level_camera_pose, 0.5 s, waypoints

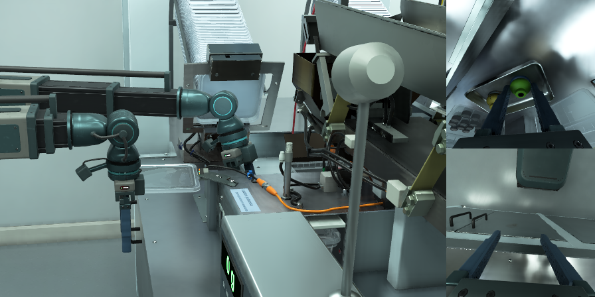R -193 600 1190, 0 100 0, -19 0 98, 80. L 81 585 1350, 30 94 -18, 53 0 85, 40. Camera 610, 1 32 95, 100 -2 0
R452650548500600500481500598080 L520646587530594482553500585040

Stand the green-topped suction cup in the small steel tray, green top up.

L520647587529594482553500585056
